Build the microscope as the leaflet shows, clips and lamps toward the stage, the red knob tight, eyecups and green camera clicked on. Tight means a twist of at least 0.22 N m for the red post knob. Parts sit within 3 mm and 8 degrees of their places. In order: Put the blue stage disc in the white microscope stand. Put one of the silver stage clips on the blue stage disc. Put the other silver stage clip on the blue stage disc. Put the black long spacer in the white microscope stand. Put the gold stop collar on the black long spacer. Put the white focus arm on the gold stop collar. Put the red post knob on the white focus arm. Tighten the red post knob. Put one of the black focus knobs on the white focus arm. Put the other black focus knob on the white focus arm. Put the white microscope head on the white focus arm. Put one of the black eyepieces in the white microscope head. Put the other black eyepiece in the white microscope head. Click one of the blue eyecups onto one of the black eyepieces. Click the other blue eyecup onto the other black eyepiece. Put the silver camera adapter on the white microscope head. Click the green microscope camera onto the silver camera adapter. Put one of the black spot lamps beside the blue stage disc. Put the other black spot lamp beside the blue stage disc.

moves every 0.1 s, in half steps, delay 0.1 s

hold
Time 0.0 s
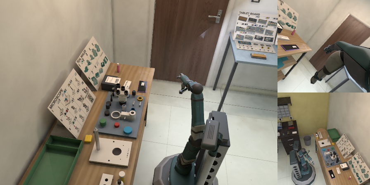C541 R585774583487588546485453587096t515488623i524605624m506606625e608823498

hold
Ri501500500
Ri502500500m501500500
Rm502500500
hold
hold
Ri501500500
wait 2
R500498500
R500492500e500492500
R500484500e501484499
R500476500e500476497
R500470500e500470497
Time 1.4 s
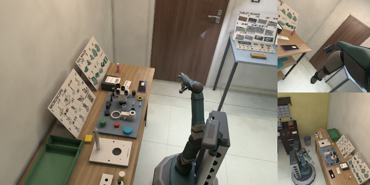C541 R585772583487588546485452587096t515488623i524605624m506606625e608821499

R500464500e500462500
R500456500e498460507
R500450500e497456517
R499454501e497458511
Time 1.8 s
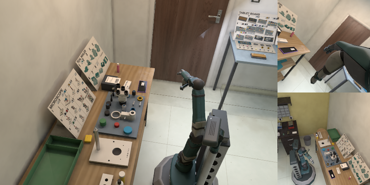C541 R585764583487588546485452587096t515488623i524605624m506606625e608814499

R499460501e500460500
R500458500e500460500
R500458500e499458501
R500458500e499460501
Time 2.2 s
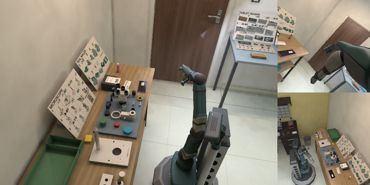C541 R585754583487588546485452587096t515488623i524605624m506606625e607804501

R500460500e500460497
R500460500e500460497
R500462500e501460496
R500460500e500460500
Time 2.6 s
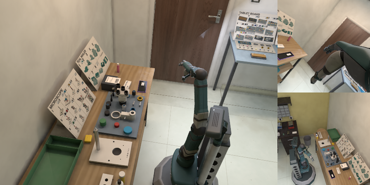C541 R585745583487588546485452587096t515488623i524605624m506606625e607795501

R500458500e500460500
R500458500e500458503
R500460500e500460500
R500460500e500460500
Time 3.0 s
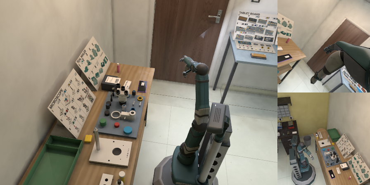C541 R585735583487588546485453587096t515488623i524605624m506606625e607784501

R500460500e500460497
R500458500e500458500
R500460500e500458497
R500460503e500458500
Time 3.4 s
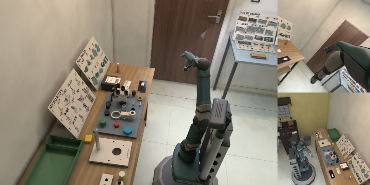C541 R585727583487588546485453587096t515488623i524605624m506606625e607777501

R500460500e500460497
R500460500e501460499
R500458500e500460500
R499460501e500458500
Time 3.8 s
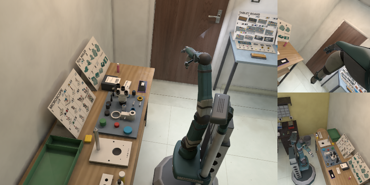C541 R585718583487588546485452587096t515488623i524605624m506606625e607768501

R500460500e500460497
R500458500e500460500
R500458500e500458500
R500458500e500458500
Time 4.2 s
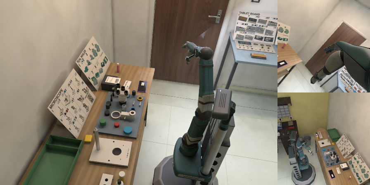C541 R585709583487588546485452587096t515488623i524605624m506606625e607759501

R500458500e500458497
R500458500e500458497
R500460500e501458496
R500466500e502462487
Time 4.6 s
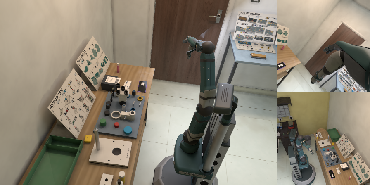C541 R585700583487588546485453587096t515488623i524605624m506606625e607750501

R500474500e503466483
R500480500e502476490
R500488500e500488497
hold
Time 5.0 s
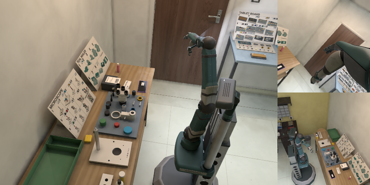C541 R585694583487588546485453587096t515488623i524605624m506606625e608743498

hold
hold
hold
R500496500
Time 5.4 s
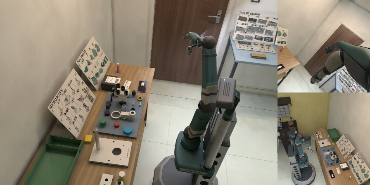C541 R585693583487588546485452587096t515488623i524605624m506606625e608742498

R500490500e499490501
R499484501e501482499
R500476500e500474497
R500468500e500468500
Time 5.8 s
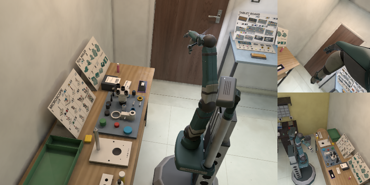C541 R585691583487588546485453587096t515488623i524605624m506606625e608740498

R501462501e499462501
R500456500e498458507
R500448500e497456517
R499452501e498456513
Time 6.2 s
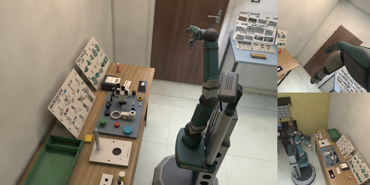C541 R585681583487588546485452587096t515488623i524605624m506606625e608732499

R500456503e500458506
R501458499e500458500
R500460500e500460497
R500460500e500460500
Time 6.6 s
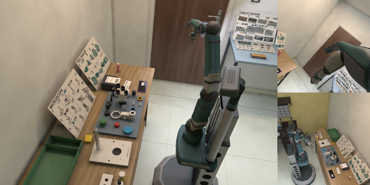C541 R585672583487588546485453587096t515488623i524605624m506606625e607723501

R500460500e500460500
R500460500e500460500
R500460500e500460500
R500462500e500460497
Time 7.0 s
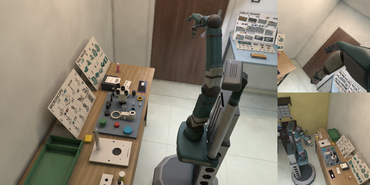C541 R585663583487588546485453587096t515488623i524605624m506606625e607714501

R500462500e501460496
R500458500e500460500
R500458500e500458500
R499458501e500458503
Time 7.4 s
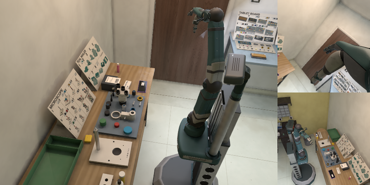C541 R585654583487588546485452587096t515488623i524605624m506606625e607705501

R500458500e500460500
R500462500e500460497
R500460500e499460501
R500458500e500460503
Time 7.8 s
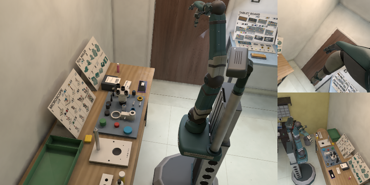C541 R585645583487588546485453587096t515488623i524605624m506606625e607696501

R500462503e500460497
R500460500e500460497
R501458499e500460500
R500460500e500460500
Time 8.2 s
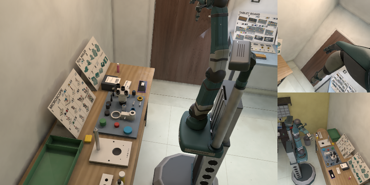C541 R585636583487588546485452587096t515488623i524605624m506606625e607687501

R499460501e500460500
R500458500e500458500
R500458500e500458500
R500460500e500460497
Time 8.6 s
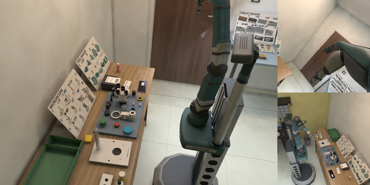C541 R585626583487588546485453587096t515488623i524605624m506606625e607676501

R500462500e500460497
R500460500e501460499
R500460500e500460497
R500464500e502460490
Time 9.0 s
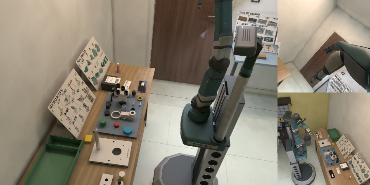C541 R585618583487588546485453587096t515488623i524605624m506606625e607669501

R500472500e505464482
R500480500e502474487
R500486500e500486497
hold
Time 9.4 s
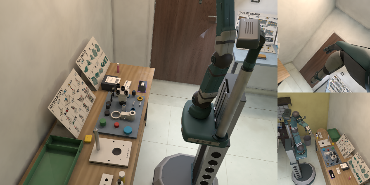C541 R585613583487588546485453587096t515488623i524605624m506606625e608662498

hold
hold
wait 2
R491472506500498500500t500511501i500485501m500488500
R480448511503494500500
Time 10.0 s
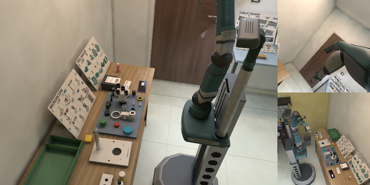C541 R585612583487588546485452587096t515488623i524605624m506606625e608661498

R459462526504486501500t500512501i500493500m500488500
R436490534504480504500t500505500i500498500m500495500
R415518535504476504500t500503500i500498500m500499500
R400544538503474503500t500510501i499493501m500496500
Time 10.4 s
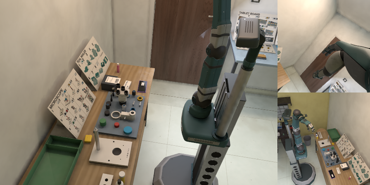C541 R577605588481587546478450584076t515501625i524592625m506592625e605659514

R395562541500474503500t500504500i500499500m500497500
R396572539496476501500t500499500i500502500m501499500
R398578532493478498500
R399582528490480496500m500501500
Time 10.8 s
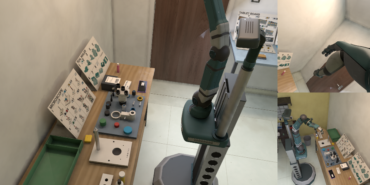C541 R555617596473587542463451579068t515506625i524589626m506590625e608660509

R399584525487482493500
R401588524486482491500
R402590520483484488500
R404592515482484487500
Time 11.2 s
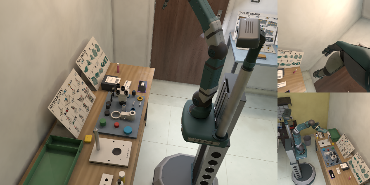C541 R534636602472591530450460577072t515503625i524591626m506590625e605659514

R404594513480486486500
R406596510480486483500
R409598504479486481500
R412600499481486480500
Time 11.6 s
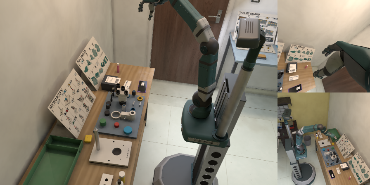C541 R514657605481597514438478575072t515503625i524591626m506590625e596660524

R417602494481486480500
R421606490481488480500
R428610483482488479500
R437610475483486480500
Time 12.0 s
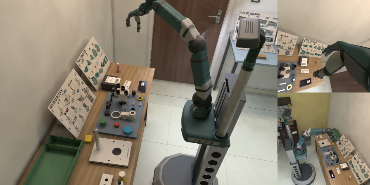C541 R497680604497600497429500570072t515503625i524591626m506590625e583664534

R450612465486486483500
R465612453489488486500
R488608439494488491500
R510600427500488497500
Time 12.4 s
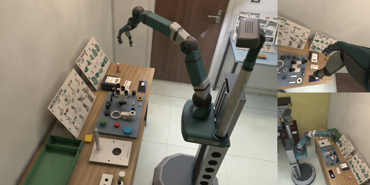C541 R487705596512598487423517562072t515503625i524591626m506590625e575668537

R532590416504488504500
R547582410507488510500
R558574408511488514500
R564570408511488517500
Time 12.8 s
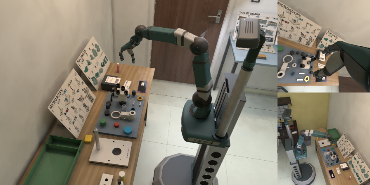C541 R493725579511599491417514555072t515503625i524591626m506590625e588662525

R564570408511486517500
R559570412511486517500
R549570422508488517500
R534566434505488514500
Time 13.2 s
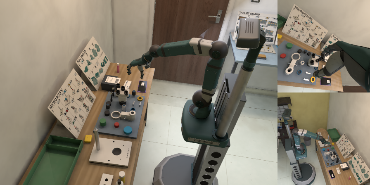C541 R507742558495600502411495545072t515503625i524591626m506590625e613660511

R513558451503490509500
R501550466501492504500
R493534479501494501500
R492520489500496500500
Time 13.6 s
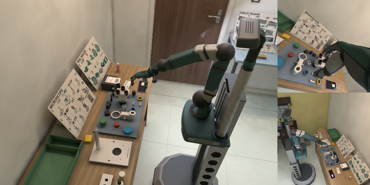C541 R510753550489599504409488539072t515503625i524591626m506590625e614660511

R494510494
hold
hold
hold
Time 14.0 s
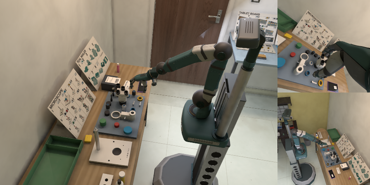C541 R509756548489599504408488537072t515503625i524591626m506590625e612660512

R488526473500492500500
R474556444499482499500
R463576430497478491500
R460590424497476489500
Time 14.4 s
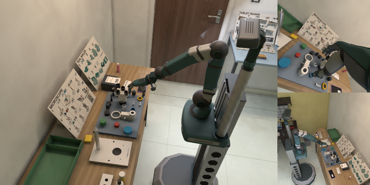C541 R506764541490599503405490529072t515503625i524591626m506590625e607659514

R462598423497478491500
R463602424499478493500
R467602429499480493500
R470600434499482496500
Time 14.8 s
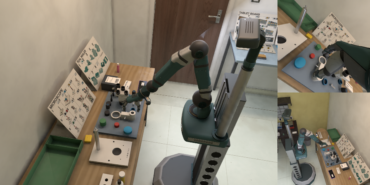C541 R497788524498600501401498512072t515503625i524591626m506590625e577664518

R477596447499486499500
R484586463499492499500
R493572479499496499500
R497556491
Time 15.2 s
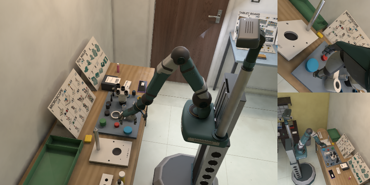C541 R494807516501600500400501504072t515503625i524591626m506590625e557673517

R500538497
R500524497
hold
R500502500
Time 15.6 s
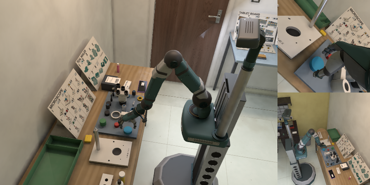C541 R494813516500600500400500504072t515503625i524591626m506590625e552677517

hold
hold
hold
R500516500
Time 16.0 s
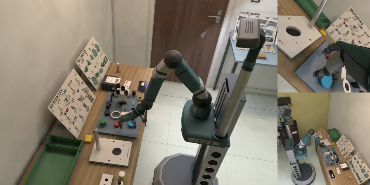C541 R494813516500600500400500504072t515503625i524591626m506590625e552677517

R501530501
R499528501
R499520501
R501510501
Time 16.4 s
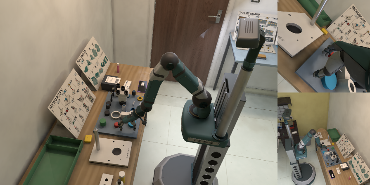C541 R494818516500600500400500504072t515503625i524591626m506590625e548681517

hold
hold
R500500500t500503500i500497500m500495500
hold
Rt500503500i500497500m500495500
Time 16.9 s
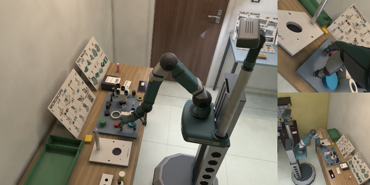C541 R494819516500600500400500504069t515504625i524589626m506588625e547682518

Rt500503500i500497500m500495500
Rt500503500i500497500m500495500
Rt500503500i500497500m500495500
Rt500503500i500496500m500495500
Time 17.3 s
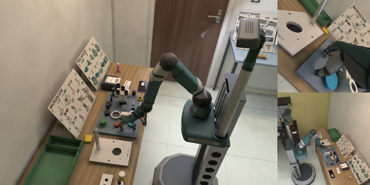C541 R494819516500600500400500504060t515508625i524585626m506581625e547682518

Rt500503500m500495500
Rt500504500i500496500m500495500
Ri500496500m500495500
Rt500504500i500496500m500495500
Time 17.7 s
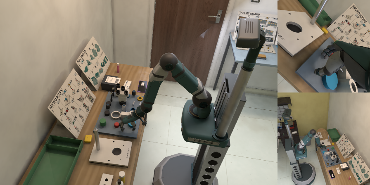C541 R494819516500600500400500504052t515512625i524581626m506575625e547682517

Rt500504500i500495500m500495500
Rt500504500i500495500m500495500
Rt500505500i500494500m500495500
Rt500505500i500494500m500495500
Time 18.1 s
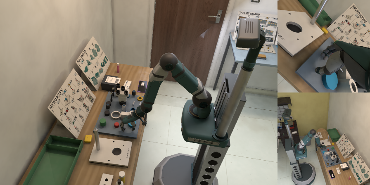C541 R494819516500600500400500504041t515516625i524575626m506569625e547682517

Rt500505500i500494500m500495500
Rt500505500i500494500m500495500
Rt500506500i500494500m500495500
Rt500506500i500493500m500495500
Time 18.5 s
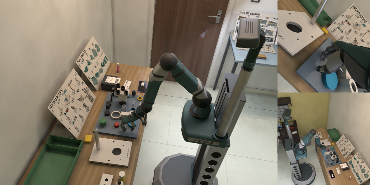C541 R494819516500600500400500504026t515523625i524567626m506562626e547682517

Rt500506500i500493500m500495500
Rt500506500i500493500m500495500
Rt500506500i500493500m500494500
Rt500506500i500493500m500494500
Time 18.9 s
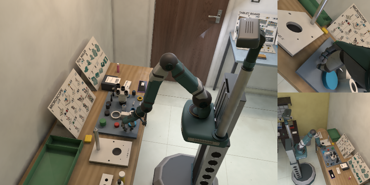C541 R494819516500600500400500504013t516529625i524559626m506557626e547682517

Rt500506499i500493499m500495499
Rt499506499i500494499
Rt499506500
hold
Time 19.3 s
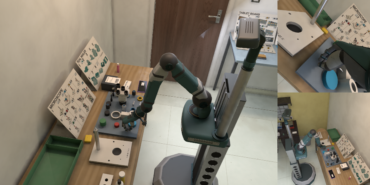C541 R494819516500600500400500504000t515537624i524551625m506551625e547682517

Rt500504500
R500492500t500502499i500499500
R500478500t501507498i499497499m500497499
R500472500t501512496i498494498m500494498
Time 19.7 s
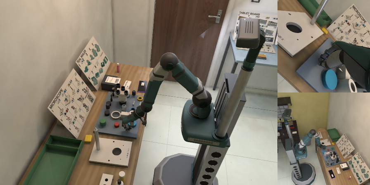C541 R494818516500600500400500504000t515540624i524550625m506551625e547681517

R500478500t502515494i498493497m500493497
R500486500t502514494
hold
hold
